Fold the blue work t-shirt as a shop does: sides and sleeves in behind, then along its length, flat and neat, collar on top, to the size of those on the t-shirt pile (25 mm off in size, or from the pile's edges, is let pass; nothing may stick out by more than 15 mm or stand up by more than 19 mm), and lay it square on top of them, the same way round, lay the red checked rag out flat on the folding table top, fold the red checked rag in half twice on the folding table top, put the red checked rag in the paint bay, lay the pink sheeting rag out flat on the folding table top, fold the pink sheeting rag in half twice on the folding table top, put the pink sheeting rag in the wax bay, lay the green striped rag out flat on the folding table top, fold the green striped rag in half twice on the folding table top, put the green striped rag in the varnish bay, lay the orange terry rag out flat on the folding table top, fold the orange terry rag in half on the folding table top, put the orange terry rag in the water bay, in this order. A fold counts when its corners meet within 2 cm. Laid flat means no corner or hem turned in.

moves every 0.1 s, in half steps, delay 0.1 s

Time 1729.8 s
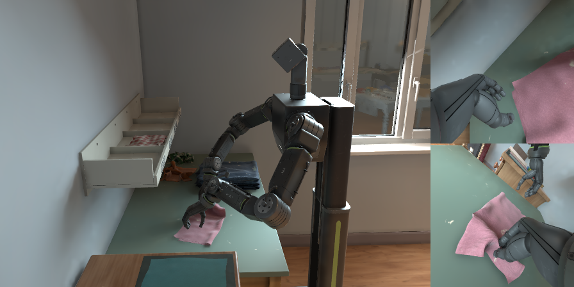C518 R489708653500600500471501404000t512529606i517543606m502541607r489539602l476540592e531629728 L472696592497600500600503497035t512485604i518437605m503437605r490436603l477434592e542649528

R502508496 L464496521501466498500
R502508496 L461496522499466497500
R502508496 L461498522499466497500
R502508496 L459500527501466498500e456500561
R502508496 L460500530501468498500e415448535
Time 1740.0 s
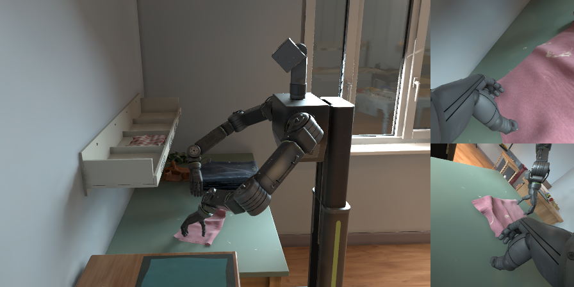C518 R476702679499600500515500401036t513515605i518563605m503564605r490564603l476566592e529625730 L474712598500600499596500471060t512497604i518425605m503425605r490424603l477425592e528637529

hold
hold
hold
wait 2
L500496500502498501500
hold
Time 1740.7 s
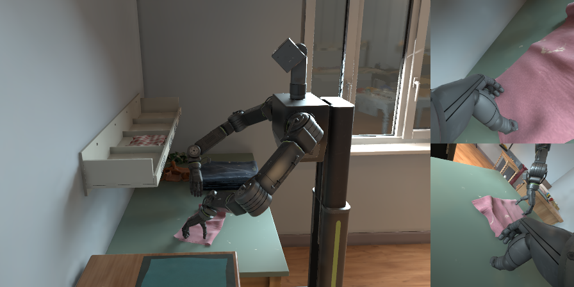C518 R476702679499600500515500401036t513515605i518563605m503564605r490564603l476566592e529625730 L475713598500600500595500470060t512497604i518425605m503425605r490424603l477425592e528637529

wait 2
L502500501
L501502498
L499502493
L497502488
L497502483
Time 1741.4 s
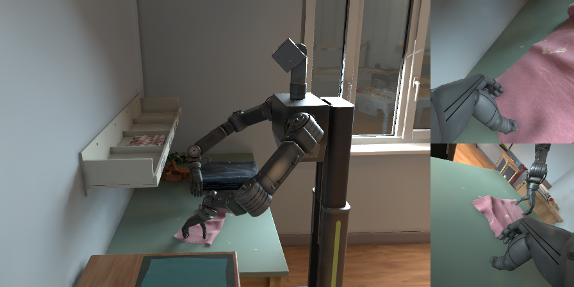C518 R476702679499600500515500401036t513515605i518563605m503564605r490564603l476566592e529625730 L474713597500600500596500471060t512497604i518425605m503425605r490424603l477425592e529637529

L496502480
L495502478
L494502475
L494502475m500499501
L492502474
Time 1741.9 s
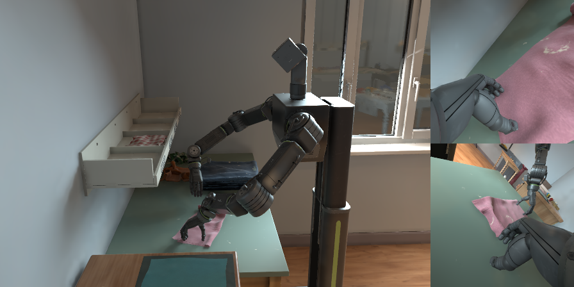C518 R476702679499600500515500401036t513515605i518563605m503564605r490564603l476566592e529625729 L473713593500600500596500470060t512497604i518425605m503425605r490424603l477425592e529636527

L491502476
L493502477501500498500
L493502477
L495502478
L496502480
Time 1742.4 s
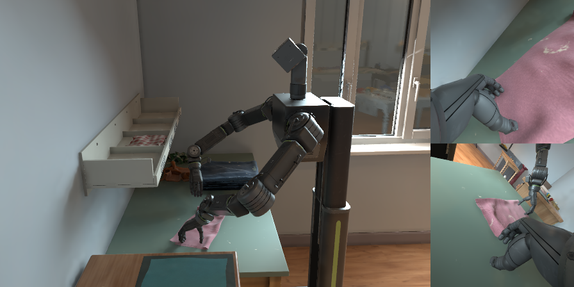C518 R476702679499600500515500401036t513515605i518563605m503564605r490564603l476566592e529625729 L471713589500600501595500470060t512497604i518425605m504424605r490424603l477425592e530635525

L497502483
L500502487
L500502491
hold
hold
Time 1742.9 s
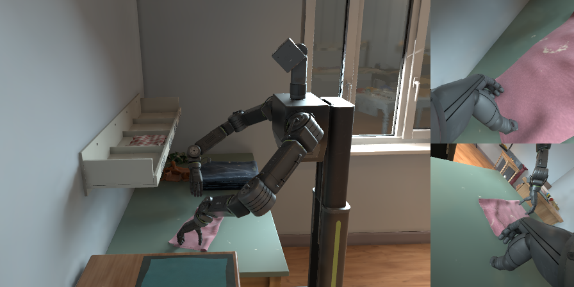C518 R476702679499600500515500401036t513515605i518563605m503564605r490564603l476566592e529625729 L470713587500600501595500470060t512497604i518425605m504424605r490424603l477425592e531634524

hold
L502502496m499499500
L499502493498500499500
L499502488m499499501
L497502483m499500501
L496500480498500499500
L495502478
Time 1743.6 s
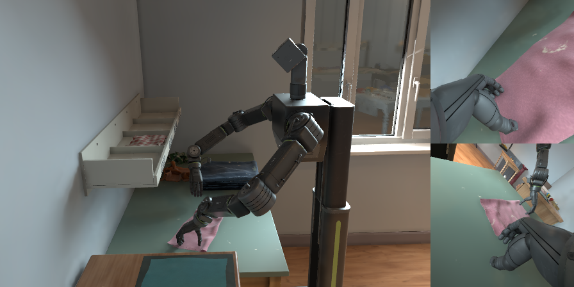C518 R476702679499600500515500401036t513515605i518563605m503564605r490564603l476566592e529625729 L470713585500600500595500470061t512497604i518425605m503424605r490424603l477425592e531633523

L494502480
L494502480
L496502480
L497502483
L498502486
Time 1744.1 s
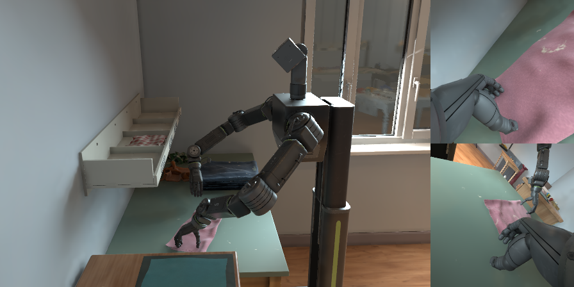C518 R476702679499600500515500401036t513515605i518563605m503564605r490564603l476566592e529625729 L468713581500600499595500470060t512497604i518425605m503424606r490424603l477425592e531632521

hold
hold
Lm500501500
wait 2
R500496496t500497500i500503500m500502500r500502500l500502500 L503496499t500493500i500506500m500505500r500505500l500505500
R497494492501504498500 L503488499t500488500i500512500m500511500r500510500l500509500
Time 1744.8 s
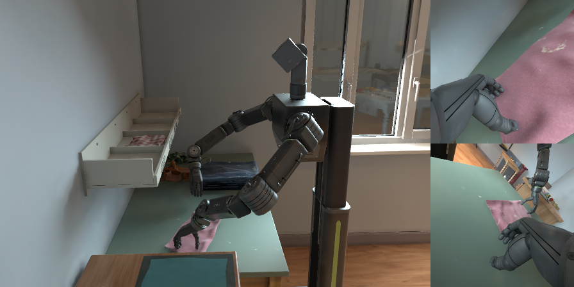C518 R476702678499600500515500401037t513515605i518564605m503564605r490565603l476566592e529625729 L468713580500600499595500470058t512496604i518426605m503425605r490425603l478426592e531632521

R494492484501508498500m500502500 L503478499t500494500i500503500m500501500r500506500l499503500
R490490478501512498500t500499500 L500468500501498498500t501488499i500505500m500503499r500506500l499503499
R486490469500518500500 L494464499500492500500t500499500m500503500r500502500l499496499
R480490462500520500500 L488462503500486500500t500497500i500505500r500504500l500503499
R478490457500522500500 L482466505500478500500m500505500
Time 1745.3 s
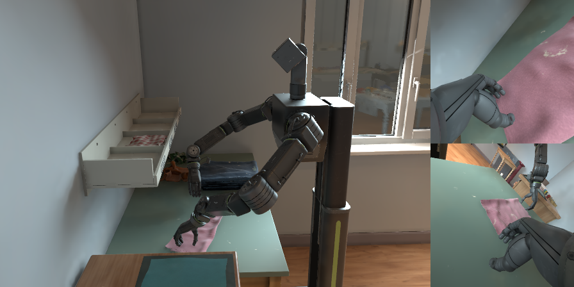C518 R473700674501600500506500400041t512513605i518566605m503566605r490566603l476568592e528625728 L467707579501600499596499474039t513485604i518435605m503433605r490434603l477431592e531630520

R478490457500520500500 L478470510500472500500t500496500i500502500m500501500l500503500
R478490457499522502500 L473472510500468500500t501488498i500505499m500502499
R480492458499522502500 L473476510500466500500t500498500i500502500m500501500
R479492459499522502500 L469480510500466500500t500504500i500499500
R481492460500522500500e480496482 L468484507500464500500e473506534
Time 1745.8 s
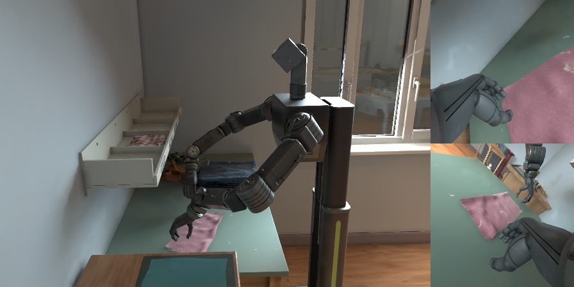C518 R469699666501600500492500400041t512513605i518566605m503566605r490566603l476568592e525626725 L462702581501600500600499493029t513479604i518439605m503436605r490436603l477434592e528631524

R480492462500522500500e480494482 L464486507499464502500
R479494464500522500500 L464488507499466502500
R481496469499522502500 L465490504499470502500
R486496474499518502500 L471492504500474500500
R490496478499514502500 L479494503500478500500
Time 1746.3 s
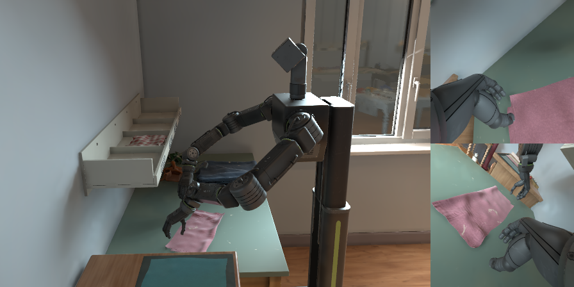C518 R464698658501600500477500403041t512513605i518566605m503566605r490566603l476568592e522625722 L454700582501600500599499517036t513485604i518436605m503436605r490436603l477434592e523632531

R493498486500510500500 L486496502500484500500
L491498500
hold
hold
R503498499
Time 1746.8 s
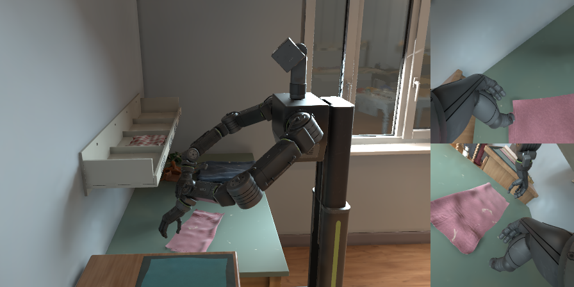C518 R463698656501600500471500404041t512513605i518566605m503566605r490566603l476568592e521625721 L451700583501600500597499525036t513485604i518436605m503436605r490436603l477434592e522632533

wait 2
L502500501500496500500t500496500i500504500m500505500r500506500l500505500
L502502501499492502500
L501506503499488502500i500504500m500505500r500506500
L502510505499484502500t500497500i500504500m500504500l500503500
L500516509500478500500t500497500
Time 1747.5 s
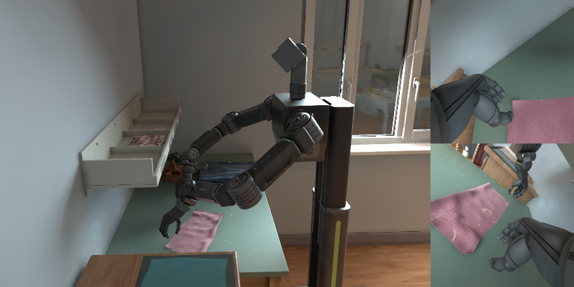C518 R463698656501600500471500404041t512513605i518566605m503566605r490566603l476568592e521625721 L451701583500600500595500532026t513481604i518442605m503442605r490443603l477440592e521634535

L499522511500474500500
L498528508500474500500t500498500
L499532506499478502500t500494499i500503499m500502499
L501534503499486502500t500501500i500499500m500501500
L504536500t500497500i500502500m500501500
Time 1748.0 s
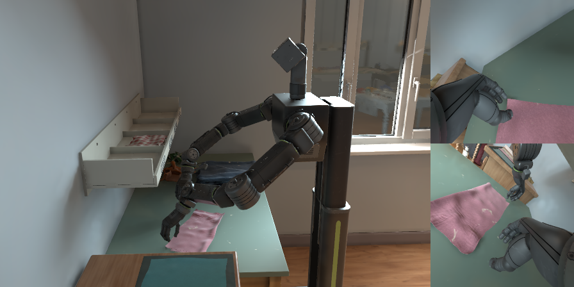C518 R463698656501600500471500404041t512513605i518566605m503566605r490566603l476568592e521625721 L451706585500600500589500546020t513477604i518444605m503444605r490443603l477441592e521638542

L504534500t500501501i500499501m500499501
L505530498t500497500i500501500m500501500
L503522499t500501500i500499500m500499500
L503514499t500501500
L502508501
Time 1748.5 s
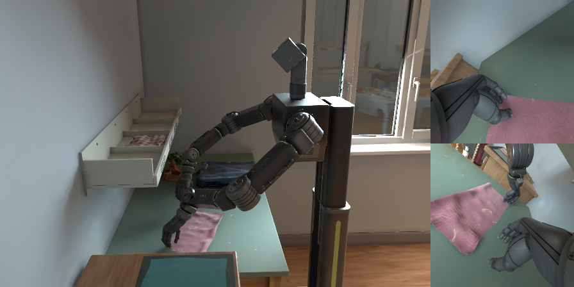C518 R463698656501600500471500404041t512513605i518566605m503566605r490566603l476568592e521625721 L451712585500600500588500547021t513477604i518444605m503444605r490443603l477441592e521640544

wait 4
L503500499
L501502498
L501504498t500501501
L503506499
L503506499
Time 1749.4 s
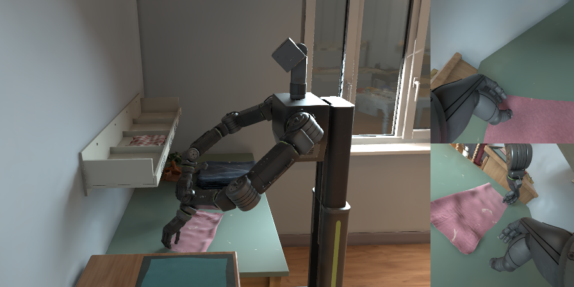C518 R463698656501600500471500404041t512513605i518566605m503566605r490566603l476568592e521625721 L451713585500600500589500546021t512477605i518443605m503443605r490443603l477441592e521641545

hold
Lt500502500
hold
Lt500503500
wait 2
L504504500t500497500i500504500m500504500r500506500l500505500
L506504501
L510504502i500504500m500505500r500506499l500505500
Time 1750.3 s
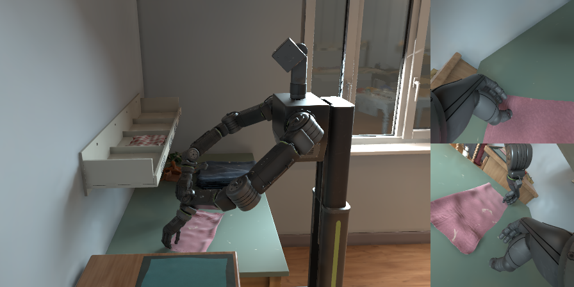C518 R463698656501600500471500404041t512513605i518566605m503566605r490566603l476568592e521625721 L451713585500600500589500546017t512476604i517446605m503446605r490447603l476444592e522641545

L511504501t501497500i500504500m500505500r500506499l500506500
L513504501i500504500m500505500r500506500l500506500
L512504503t501498501i500504500m500505500l501506500
L510504502t500498501i500504500m500505500r500505500l501506500
L508506502t500498501i500504500m500505500r500506500l500506500
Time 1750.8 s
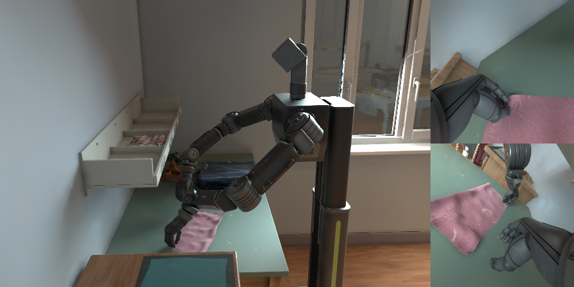C518 R463698656501600500471500404041t512513605i518566605m503566605r490566603l476568592e521625721 L453713586500600500589500546006t513470604i517451605m503453605r490455602l477452592e522641545

Lt500497500i500505500m500505500r500506500l500506500
L504504500t500497500i500505500m500505500r500505500l500506500
Lt500496500i500505500m500505500
Li500505499m500505500
Lt500496500i500505499
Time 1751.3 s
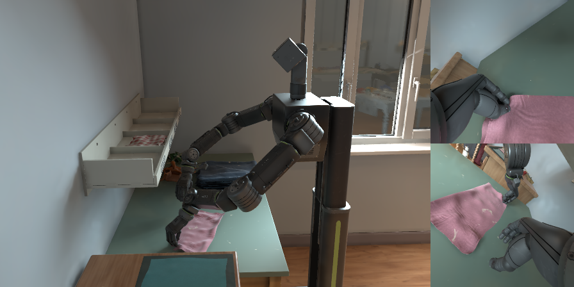C518 R463698656501600500471500404041t512513605i518566605m503566605r490566603l476568592e521625721 L453713586500600500589500546000t513467605i518458606m503460605r489461602l477460592e522641544

Lt500494500
hold
Lt500493499
Lt501493498i500503499m500502499
Lt502488495i499506497m501503498
Lt502483493i499509496m501505497
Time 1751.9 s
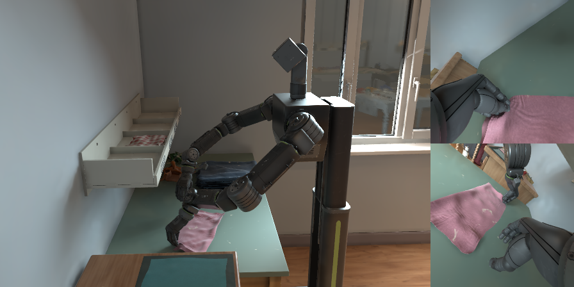C518 R463698656501600500471500404041t512513605i518566605m503566605r490566603l476568592e521625721 L453713586500600500589500546000t512466606i518459605m503461606r489461602l477460592e522641545

Lm501504498
L503502499
L503498499
L503494499
L503490499
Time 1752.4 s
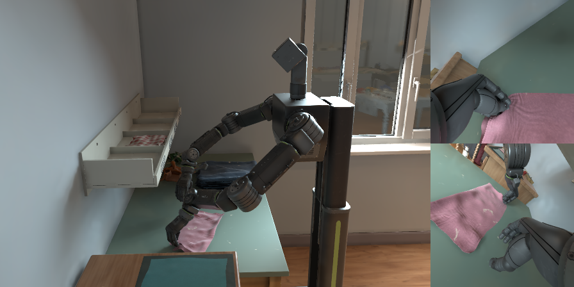C518 R463698656501600500471500404041t512513605i518566605m503566605r490566603l476568592e521625721 L453713586500600500589500546000t512462604i520459605m504463605r489461602l477460592e522641544

L503486499
R503498499 L503482499
L503480499
L501478498
L501480498
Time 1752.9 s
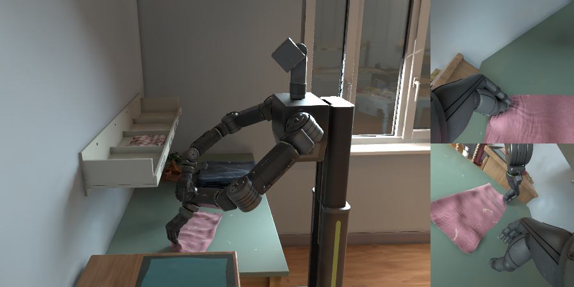C518 R463698656501600500471500404041t512513605i518566605m503566605r490566603l476568592e521625721 L454710586500600500588500547000t513462604i520459605m504463605r489461602l477460592e522640543

L501486498
L503492499
Lt500501500i498499500m499496500r500497500l500498500
Ll500496500
Lt500496499i497502499m500497500r500497500
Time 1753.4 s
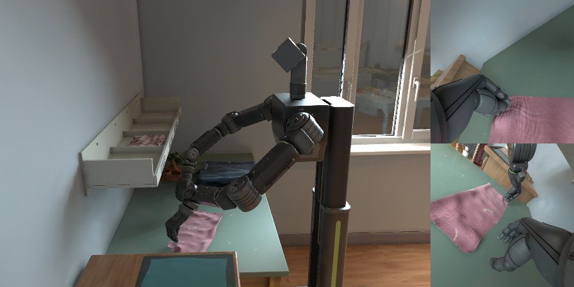C518 R463698656501600500471500404041t512513605i518566605m503566605r490566603l476568592e521625721 L453708586500600500589500547000t513463604i520457606m504461605r489460602l477460592e522640542

Lt501490496i498507497m500500499
Lt501489496i499508497m500501499
Lt501491496
Lt502490496
Li498508497
Li498509497
Li498509497
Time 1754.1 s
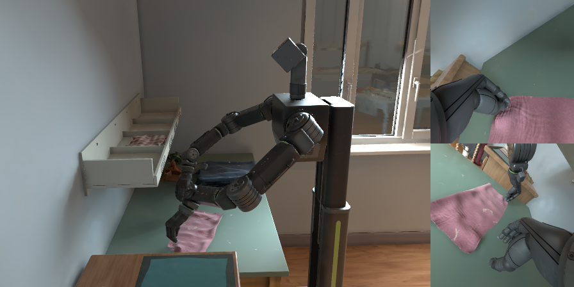C518 R463698656501600500471500404041t512513605i518566605m503566605r490566603l476568592e521625721 L454708586500600500589500547000t512460603i518456606m503460604r489458602l477456592e522640542

Lt501492497i499509497
Lt501495498i499506498m500501500
Lt501496498m501500500
Lt501496499i499505498
Lt501494498
Lt501492498i499506498m500501500
Lt501494498i499504499m499500500
Lt501496499i499503499
Lt501498499i499503499
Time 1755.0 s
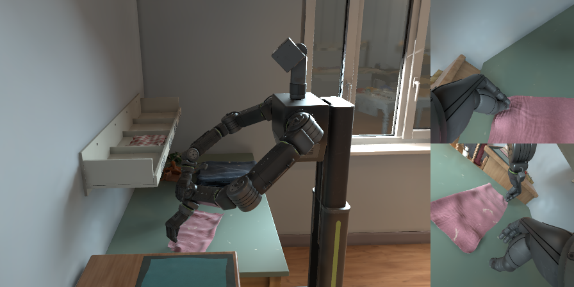C518 R463698656501600500471500404041t512513605i518566605m503566605r490566603l476568592e521625721 L454708586500600500589500547000t512462604i518457606m503459605r489458602l477456592e522640542

hold
hold
Lt501495498i500504498
Lt501494498i500505498
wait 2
Lt501496499i499502499
Lt501497499
hold
Lt502495498i499503499
Lt502494498
Lt502493498i500504499
Lt502492498m501501500
Lt502493498
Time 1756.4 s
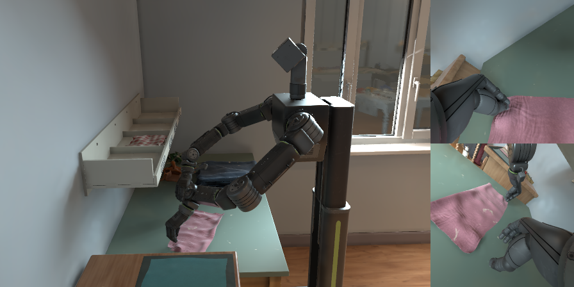C518 R463698656501600500471500404041t512513605i518566605m503566605r490566603l476568592e521625721 L454708586500600500589500547000t512462604i519457606m503459605r489458602l477456592e522640542

Lt501496499i499504499m501500500
Lt501498499i499504499
hold
Lt501497499
Lt501493498i499506498m500501500
Lt501492497m500501499
Lt501495498i499505498
Lt501497499i499504499m499500500
Lt501495499i499505499m500501500
Lt501494498i499505498m500501500
Lt501496499i499504499
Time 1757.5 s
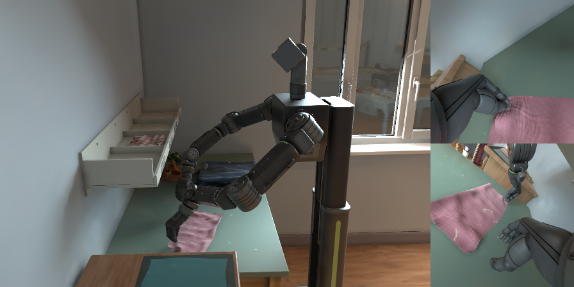C518 R463698656501600500471500404041t512513605i518566605m503566605r490566603l476568592e521625721 L454708586500600500589500547000t512462604i518456606m504459605r489458602l477456592e522640542

Lt501495498i499505498
Lt501494498i499506498
hold
L504494500
L507490499t501495498
L512482499500502500500i500506498
L516478499t501496498
L521472497500504500500t501495498
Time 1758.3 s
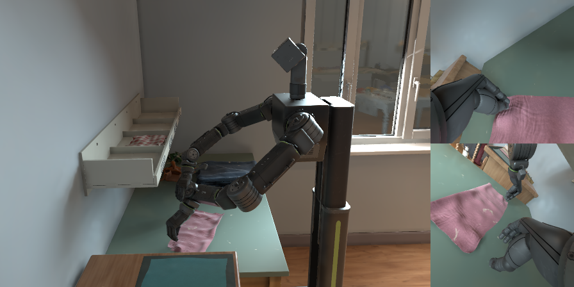C518 R463698656501600500471500404041t512513605i518566605m503566605r490566603l476568592e521625721 L455705586500600500589500546000t512462604i518456606m504459605r489458602l477456592e522639540

L526470497500504500500t501494498i499506498
L528468497502506501500t501492497i499507497m500502499
L529468498500506500500t501493498i499506498
L531466499501506498500t501494498m500501499
L531466499501506498500t501493498i499506498m500502499
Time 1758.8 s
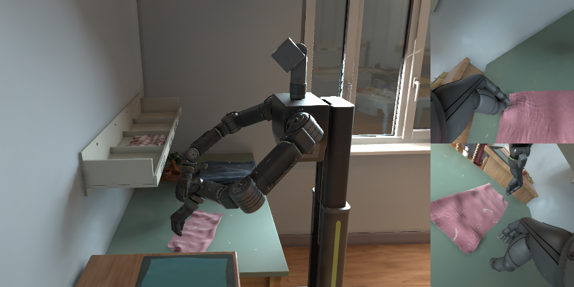C518 R463698656501600500471500404041t512513605i518566605m503566605r490566603l476568592e521625721 L461699586500600500591500542000t512461604i519456606m503459605r489458602l477456592e524637535

L531466499500508500500t501497499i499505498m500500499e503484475
L530468501500508500500t501498499i499504499e498478475
L532468502500510500500t501498499m501500500e491466476
L534468503500510500500t501495499i499504499m500501500e485454475
L535470501501508498500t502492497i499505498e484450477
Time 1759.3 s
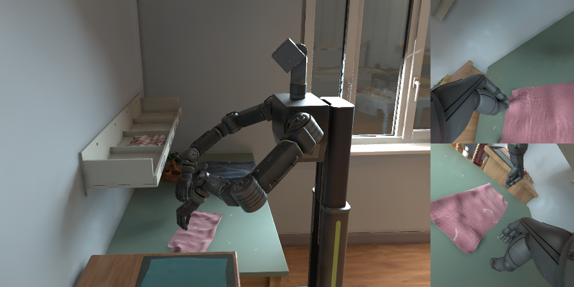C518 R463698656501600500471500404041t512513605i518566605m503566605r490566603l476568592e521625721 L467692586499600500593501536000t512463604i518457606m503459605r489458602l477456592e524632529

L534472498501508498500t501494498i499504498e485452480
L534470498501508498500t501495498i499505498e487452481
L534470498500508500500t502493498i499507498m500502499e489452482
L531472499500508500500t502492497e490456484
L528476497500506500500t502493497e493464488
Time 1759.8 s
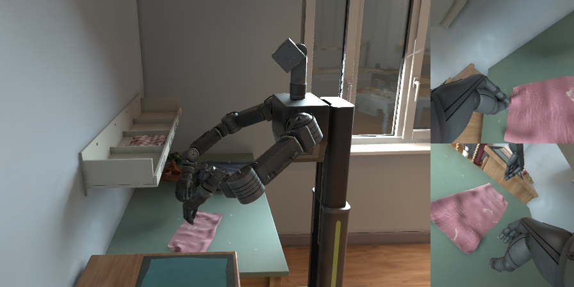C518 R463698656501600500471500404041t512513605i518566605m503566605r490566603l476568592e521625721 L474687586499600500595500531000t512461604i518456606m503459605r489458602l477456592e522622525

L522482499499506497500t501496498i499506498m501501499e495474491
L516486499t501496499m501501500e496482494
L510492498t502493498i499507498m501502500e499492497
Lm500502499e498496499
Lt501497499i500504499m500501500
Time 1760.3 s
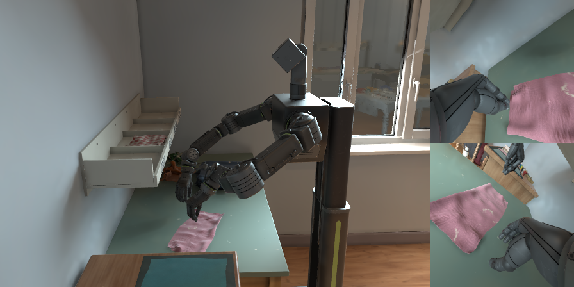C518 R463698656501600500471500404041t512513605i518566605m503566605r490566603l476568592e521625721 L476685586501600500596499529000t512462604i517457606m503459605r489458602l477456592e521619523

Lt501499499i500503499m500500499
Lt501498499
Lt501497499
Lt502492497i499505498m500502499
Lt502491497i499506498
hold
Li500505498
Lt502493498
Lt502494498i500505498m500501499
Lt502494498i499504499m500501500
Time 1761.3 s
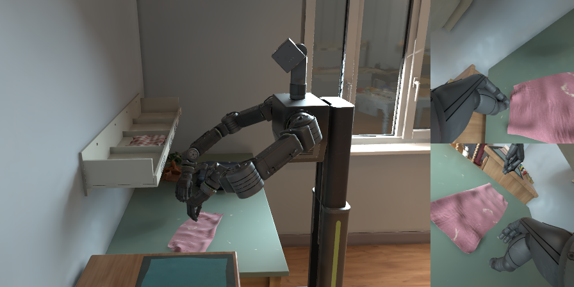C518 R463698656501600500471500404041t512513605i518566605m503566605r490566603l476568592e521625721 L476685586501600500596499529000t511463604i518458605m503459605r489458602l477456592e521619523

Lt502496499i499502499
Lt502495499
Lt502496499m500501500
Lt501497500i500502500m501500500
Lt501498500i500501500
hold
Lt501497499i500503499
Lt501498499
Lt501497499
Lt501496498i499505498m499501499
Lt501494498
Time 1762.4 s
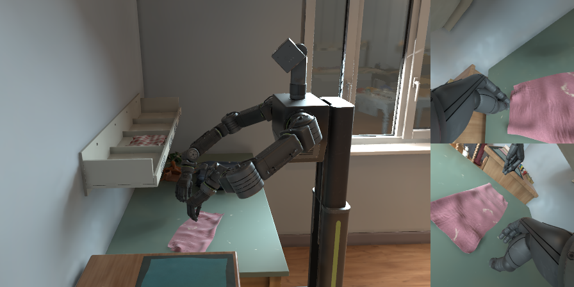C518 R463698656501600500471500404041t512513605i518566605m503566605r490566603l476568592e521625721 L476685586501600500596499529000t512463605i518456606m504458605r489458602l477456592e521619523

Li499505498m500502499
Lt501493497i499506498
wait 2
Lt501493498i499507498
Lt502491497i499507497
Lt501493498i499506498
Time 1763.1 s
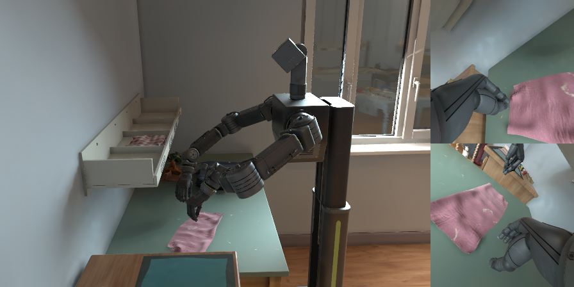C518 R463698656501600500471500404041t512513605i518566605m503566605r490566603l476568592e521625721 L476685586501600500596499529000t512462604i518457606m504458605r489458602l477456592e521619523

Lt501498499i500503499m500501499
hold
hold
Lt501494498i499504498
Lt502492497i499505498m500502499
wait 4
Lt502492497
hold
hold
Lt502491497
hold
hold
Lt502492498
Lt502493498
Lt502494498i499503499m500501499
Lt502496499i500502500m500501500
hold
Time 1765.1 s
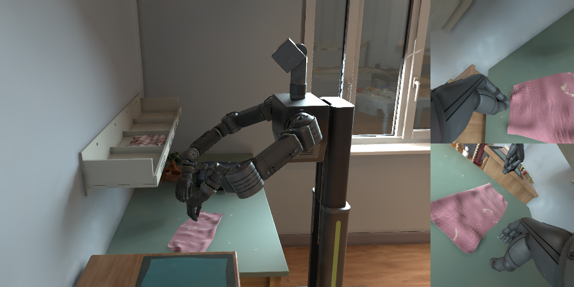C518 R463698656501600500471500404041t512513605i518566605m503566605r490566603l476568592e521625721 L476685586501600500596499529000t511463604i518458605m503459605r489458602l477456592e521619523

Lt502495499i500503499
Lt501495498i499504498
hold
hold
Lt502492497i499506498m501502499
